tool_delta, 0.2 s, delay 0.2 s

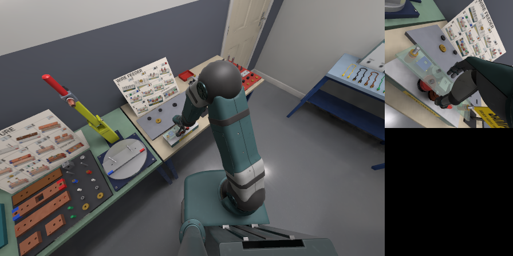R -81 719 475, 12 99 11, -67 0 74, 70, tips 15 5 124, 21 89 125, 4 90 125. Base. Head -2 57. Camera 804, 0 84 54, 100 0 0

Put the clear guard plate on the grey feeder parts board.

R500500501500500500490t500505500i500495500m500495500 B500500500
